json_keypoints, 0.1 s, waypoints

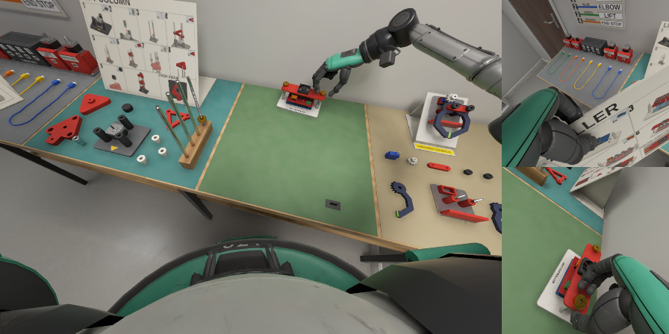R 595 -317 939, 2 5 -100, 48 88 5, 32, tips 15 23 124, 24 70 125, 6 70 125, -10 40 66, -22 39 59. L 344 625 1323, 7 -27 -96, -79 -60 11, 0, tips 15 -35 124, 21 -48 125, 5 -47 124, -12 -45 121, -27 -48 109. Base. Head -6 56. Camera 108 -7 1314, 48 -6 -87, -10 -99 1
{"right": {"points": [592.0, -322.2, 1059.2, 582.4, -339.4, 938.0, 607.0, -294.0, 940.6], "thumb": [15.2, 23.1, 124.1], "index": [23.9, 69.7, 125.1], "middle": [5.8, 70.0, 124.9], "ring": [-10.0, 40.4, 66.1], "little": [-21.6, 39.1, 59.1]}, "left": {"points": [334.9, 657.9, 1438.2, 335.8, 619.4, 1324.1, 351.7, 631.4, 1322.0], "thumb": [15.2, -35.0, 124.3], "index": [20.9, -47.8, 124.8], "middle": [4.8, -47.1, 123.8], "ring": [-12.4, -44.9, 120.7], "little": [-27.4, -48.1, 109.2]}, "base": [0.0, 0.0, 0.000], "head": [-0.101, 0.971]}

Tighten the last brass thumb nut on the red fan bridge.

{"right": {"points": [592.7, -323.1, 1055.9, 585.6, -341.3, 934.7, 603.8, -292.8, 937.4], "thumb": [15.1, 23.2, 124.1], "middle": [5.8, 69.3, 124.8], "ring": [-10.1, 40.6, 66.0], "little": [-20.9, 40.0, 58.5]}, "left": {"points": [334.5, 658.4, 1439.4, 334.7, 619.9, 1325.3, 350.9, 632.1, 1323.1], "thumb": [16.2, -59.3, 114.3], "index": [18.7, -29.0, 114.9], "middle": [4.7, -42.5, 121.0], "ring": [-11.4, -41.4, 118.9], "little": [-27.1, -48.3, 108.8]}, "head": [-0.101, 0.958]}
